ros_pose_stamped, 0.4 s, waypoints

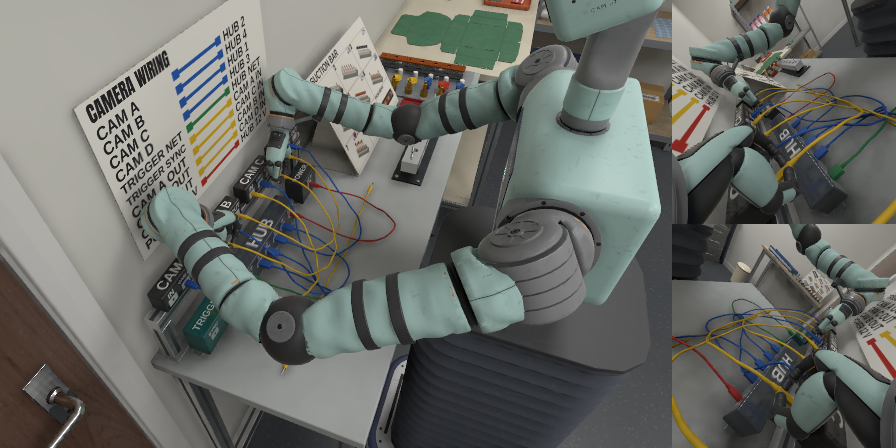R 543 -91 135, -4 0 -100, -3 100 0, 0, tips 15 31 89, 16 46 91, 6 38 52. L 547 139 138, -6 0 -100, -2 100 0, 0, tips 18 -31 90, 16 -46 91, 5 -38 53. Base. Camera 140 629 829, 24 -65 -72, -94 -35 0
right_pose: {position: {x: 0.5434, y: -0.0906, z: 0.1349}, orientation: {x: 0.014, y: -1.000, z: 0.002, w: 0.020}}
right_gripper: {position: 0.0000}
right_thumb: {thumb_x: 0.0151, thumb_y: 0.0308, thumb_z: 0.0893}
right_index: {index_x: 0.0157, index_y: 0.0463, index_z: 0.0908}
right_middle: {middle_x: 0.0057, middle_y: 0.0384, middle_z: 0.0525}
left_pose: {position: {x: 0.5467, y: 0.1386, z: 0.1377}, orientation: {x: 0.011, y: -0.999, z: 0.002, w: 0.031}}
left_gripper: {position: 0.0000}
left_thumb: {thumb_x: 0.0177, thumb_y: -0.0308, thumb_z: 0.0895}
left_index: {index_x: 0.0158, index_y: -0.0461, index_z: 0.0906}
left_middle: {middle_x: 0.0053, middle_y: -0.0377, middle_z: 0.0527}
base: {forward: 0.0000, left: 0.0000, turn_left: 0.000}

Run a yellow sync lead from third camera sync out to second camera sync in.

right_pose: {position: {x: 0.5474, y: -0.0896, z: 0.1343}, orientation: {x: 0.019, y: -1.000, z: 0.002, w: 0.021}}
right_thumb: {thumb_x: 0.0178, thumb_y: 0.0472, thumb_z: 0.0801}
right_index: {index_x: 0.0198, index_y: 0.0297, index_z: 0.0780}
right_middle: {middle_x: 0.0057, middle_y: 0.0384, middle_z: 0.0524}
left_pose: {position: {x: 0.5454, y: 0.1364, z: 0.1369}, orientation: {x: 0.012, y: -0.999, z: 0.002, w: 0.031}}
left_gripper: {position: 0.0004}
left_thumb: {thumb_x: 0.0188, thumb_y: -0.0470, thumb_z: 0.0805}
left_index: {index_x: 0.0197, index_y: -0.0294, index_z: 0.0771}
left_middle: {middle_x: 0.0053, middle_y: -0.0378, middle_z: 0.0527}
base: {forward: 0.0001, left: -0.0001, turn_left: 0.000}
